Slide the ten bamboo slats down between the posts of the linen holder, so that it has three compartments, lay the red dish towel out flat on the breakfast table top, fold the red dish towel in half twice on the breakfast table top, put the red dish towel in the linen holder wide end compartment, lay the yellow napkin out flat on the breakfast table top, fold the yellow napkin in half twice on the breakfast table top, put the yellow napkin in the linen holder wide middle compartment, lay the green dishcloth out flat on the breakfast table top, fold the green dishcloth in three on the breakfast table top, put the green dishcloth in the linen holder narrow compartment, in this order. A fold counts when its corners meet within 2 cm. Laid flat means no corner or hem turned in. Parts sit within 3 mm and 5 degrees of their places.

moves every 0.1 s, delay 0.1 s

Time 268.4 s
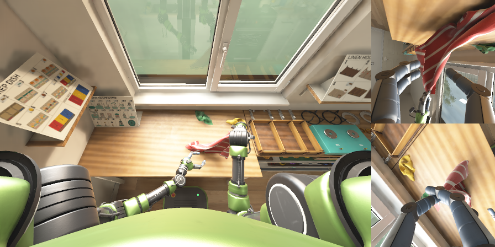C558 R578674342518594529452534419000t500511638i512494643m488517644e552653229 L526716314582535545452500588050t500534645i512467647m488467646e425652234 E500558

L506503496500500499500
hold
hold
hold
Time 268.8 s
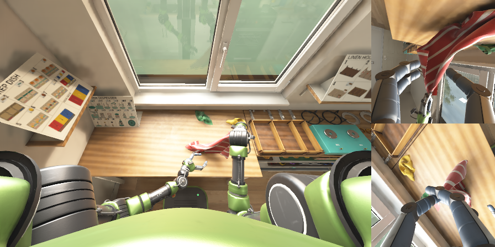C558 R578674342518594529452534419000t500511638i512494643m488517644e552653229 L528717313582534546452500587050t500534645i512467647m488467646e427653236 E500558

hold
hold
hold
L499500500
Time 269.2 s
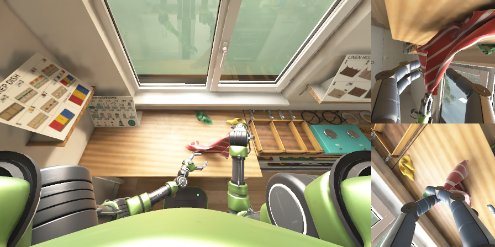C558 R578674342518594529452534419000t500511638i512494643m488517644e552653229 L528717313582534545452500588050t500534645i512467647m488467646e427653236 E500558

hold
hold
hold
hold
hold
